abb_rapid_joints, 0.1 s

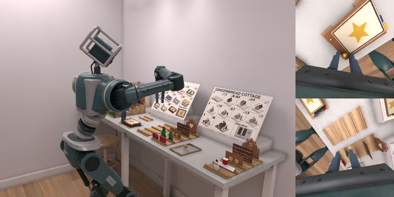R joints 106 30 -90 98 -76 96 -3, 443 -96 231, 0 0 -100, 95 -31 0, 28. L joints 49 59 -57 121 -108 96 1, 374 250 42, 0 -2 -100, -81 -59 1, 29. Torso joints 352. Base. Camera -619 -1310 574, 61 77 -20, 79 -61 3
T_ROB_R: MoveAbsJ [105.7,29.9,-89.7,98.2,-75.5,96.1,-2.9], vmax, fine, tool0;
T_ROB_R: g_MoveTo 28.0;
T_ROB_L: MoveAbsJ [48.9,59.2,-57.4,121.2,-108.2,96.0,1.0], vmax, fine, tool0;
T_ROB_L: g_MoveTo 28.7;
Set_torso [352.5];
Set_base [0.0,0.0,0.0];

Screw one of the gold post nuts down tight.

T_ROB_L: MoveAbsJ [47.5,58.9,-55.7,121.3,-108.9,96.6,20.2], vmax, fine, tool0;
Set_base [-0.1,-0.2,0.0];
